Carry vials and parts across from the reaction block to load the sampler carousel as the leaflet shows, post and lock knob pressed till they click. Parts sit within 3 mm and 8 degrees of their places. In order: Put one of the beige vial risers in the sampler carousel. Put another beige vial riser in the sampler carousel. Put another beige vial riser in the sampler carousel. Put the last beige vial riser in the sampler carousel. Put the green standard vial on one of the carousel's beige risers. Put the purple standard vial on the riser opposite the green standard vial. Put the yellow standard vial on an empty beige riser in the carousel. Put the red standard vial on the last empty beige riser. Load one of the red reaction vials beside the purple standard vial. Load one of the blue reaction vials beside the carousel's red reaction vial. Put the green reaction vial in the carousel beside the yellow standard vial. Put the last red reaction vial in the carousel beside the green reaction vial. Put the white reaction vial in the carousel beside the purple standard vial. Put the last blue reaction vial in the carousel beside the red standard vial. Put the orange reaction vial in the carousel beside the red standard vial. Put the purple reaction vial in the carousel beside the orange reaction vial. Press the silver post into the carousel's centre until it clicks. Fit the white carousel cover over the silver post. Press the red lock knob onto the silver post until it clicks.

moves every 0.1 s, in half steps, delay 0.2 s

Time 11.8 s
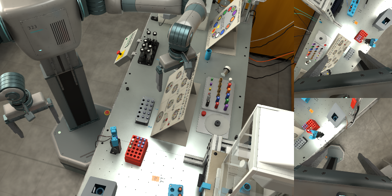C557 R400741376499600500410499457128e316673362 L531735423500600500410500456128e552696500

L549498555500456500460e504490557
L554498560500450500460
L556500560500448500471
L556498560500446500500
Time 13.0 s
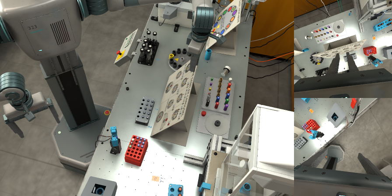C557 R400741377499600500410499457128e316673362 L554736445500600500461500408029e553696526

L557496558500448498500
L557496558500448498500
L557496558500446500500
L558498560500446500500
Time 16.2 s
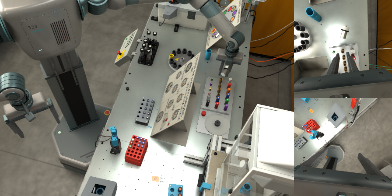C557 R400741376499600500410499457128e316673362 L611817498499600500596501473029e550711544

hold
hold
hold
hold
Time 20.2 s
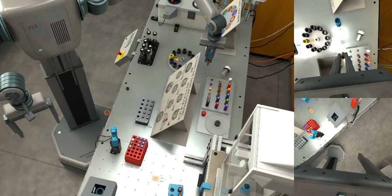C557 R400741377499600500410499457128e316673362 L589803512501600500596499473015e537697573

L365508572
L367514573
L371522571e442466555
L380538566e454480540
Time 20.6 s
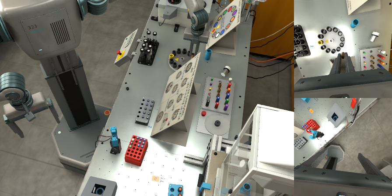C557 R400741377499600500410499457128e316673362 L567803524501600500596499473015e527691586

L393554556e470494526
L420564542
L446566529
L470554516
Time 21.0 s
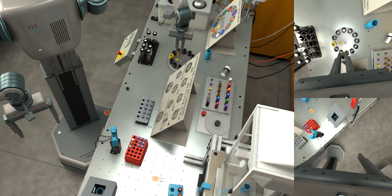C557 R400741377499600500410499457128e316673362 L548808534501600500596499473015e519687593

L483540508
L490522503
hold
hold
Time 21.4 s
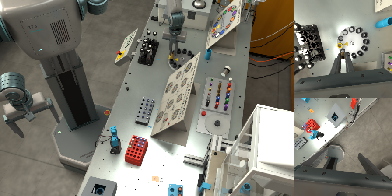C557 R401741376499600500410499457128e316673362 L542818538500600500596500473015e520688592

hold
L498498502
hold
hold
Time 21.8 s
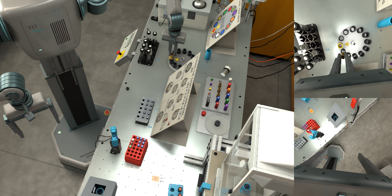C557 R400741377499600500410499457128e316673362 L541819538500600500596500473015e521689592

hold
L498498502
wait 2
L498506502
L497512504
L498520502
L498524502
L498532500
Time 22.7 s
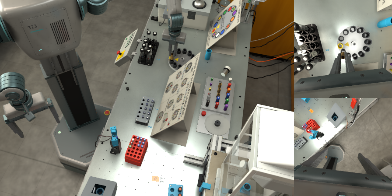C557 R400741376499600500410499457128e316673362 L541820538500600500596500473015e521689592

L498534500
L498532500
L498524500
L498514500
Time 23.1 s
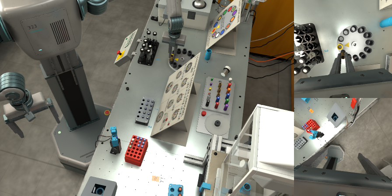C557 R400741376499600500410499457128e316673362 L542825538500600500596500473015e524691589

hold
hold
hold
L498498500500500500514
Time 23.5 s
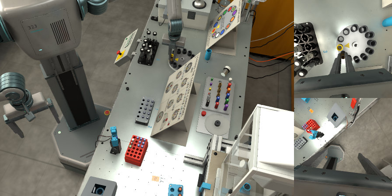C557 R400741376499600500410499457128e316673362 L542828538500600500596500473015e526693587

hold
hold
hold
L496496501
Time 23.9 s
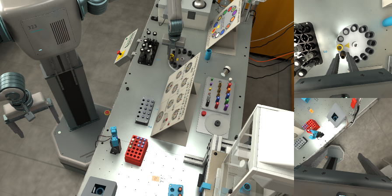C557 R400741376499600500410499457128e316673362 L542828538500600500596500473029e526693587

L496480501e488496513
L498460502e477488523
L510430497e468476530
L526408489e466470530
L554400475e479472517
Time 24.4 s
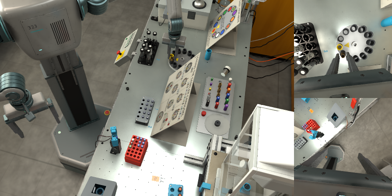C557 R401741376499600500410499457128e316673362 L542825538500600500596500473029e525692589

L582406461e500488498
L608418450e523504477
L623432442e537520465
L630444435
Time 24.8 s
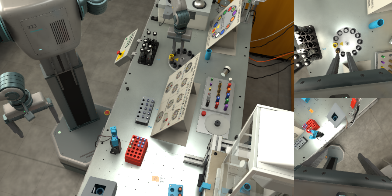C557 R400741377499600500410499457128e316673362 L550811534500600500596500473029e521688592

L632456431
L629468425
L628480419
L623490412
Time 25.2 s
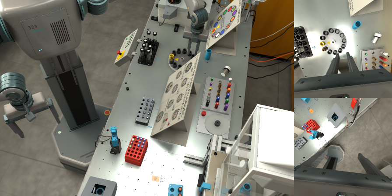C557 R401741376499600500410499457128e316673362 L571803524499600500596501473029e527691586

L620500407
L610514402
L603530399
L590550399
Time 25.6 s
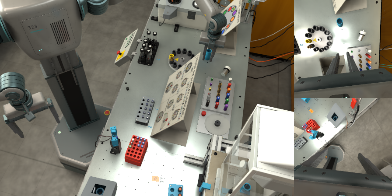C557 R400741376499600500410499457128e316673362 L588801513499600500596501473029e538698572

L579568408
L559576425
L540574447e525546405
L520560470e515530433
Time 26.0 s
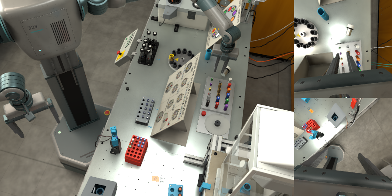C557 R400741376499600500410499457128e316673362 L604809496498600500596502473029e547706552

L510542487
L503522496
hold
hold
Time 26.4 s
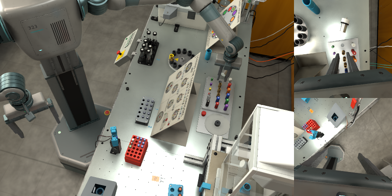C557 R400741376499600500410499457128e316673362 L608819490499600500596501473029e550712540

L498500500
hold
hold
L498512500
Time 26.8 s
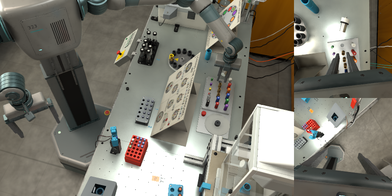C557 R400741376499600500410499457128e316673362 L608820490500600500596500473029e550713539

L498528498
L499544496
L499550496
L498544498
